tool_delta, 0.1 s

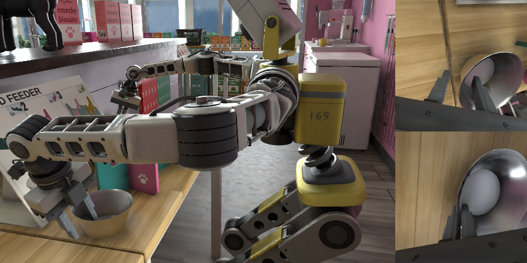R -329 367 1263, -37 93 -6, -91 -38 -16, 4. L -235 367 549, 16 95 26, 51 -31 80, 40. Base. Camera 408, -1 31 95, 100 2 0

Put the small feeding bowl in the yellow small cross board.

R500499501501500500496 L500500500500500500464
